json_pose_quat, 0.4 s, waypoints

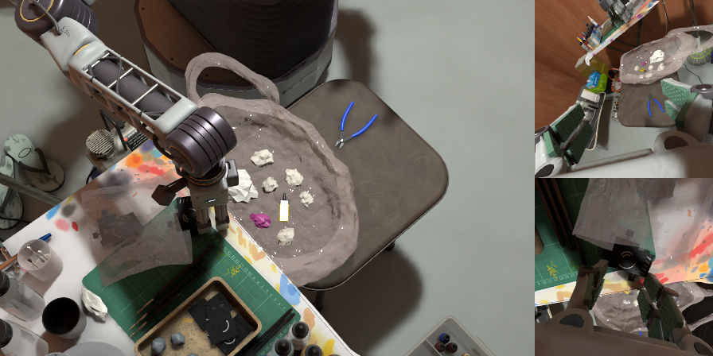R 618 -536 706, -1 -3 -100, -89 45 0, 59. L 488 16 775, 48 -71 -51, -86 -29 -41, 112. Camera 980 -718 1698, -31 27 -91, 64 77 1
{"right": {"position": [0.618, -0.536, 0.706], "rotation": [0.014, 0.525, -0.851, 0.009], "gripper": 0.059}, "left": {"position": [0.488, 0.016, 0.775], "rotation": [0.115, 0.644, -0.585, 0.479], "gripper": 0.112}}

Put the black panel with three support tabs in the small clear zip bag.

{"right": {"position": [0.616, -0.542, 0.706], "rotation": [0.015, 0.525, -0.851, 0.010], "gripper": 0.052}, "left": {"rotation": [0.114, 0.644, -0.585, 0.480]}}
